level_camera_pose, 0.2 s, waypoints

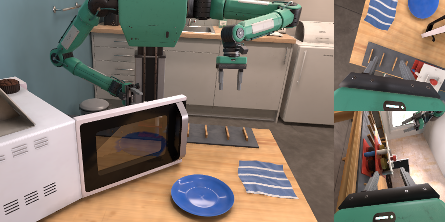R -107 530 1306, 65 0 -76, 0 -100 0, 62. L 269 382 1121, 2 97 -26, -100 0 -9, 62. Base. Camera 634, 2 41 91, 100 -4 0
R473633576565500424500400500062 L567595530502597474400500491062 B500500500

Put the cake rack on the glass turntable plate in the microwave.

R474636576565500424500400500062
